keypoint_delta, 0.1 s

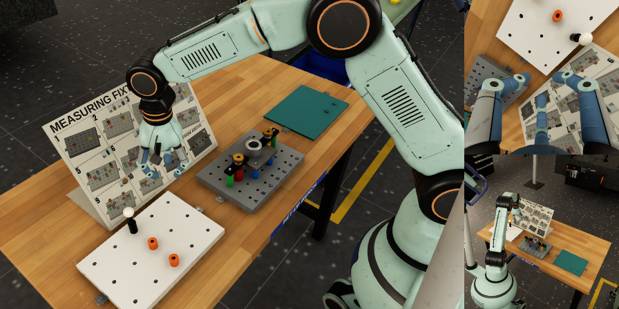R -145 609 599, 0 100 1, -89 0 46, 42, tips 0 -29 147, 25 15 147, -25 15 146. Base. Camera 1619, 1 69 73, 100 -1 0

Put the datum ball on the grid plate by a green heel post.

R465506471511500518489500478t500500499i500500500m500500500 B500500500
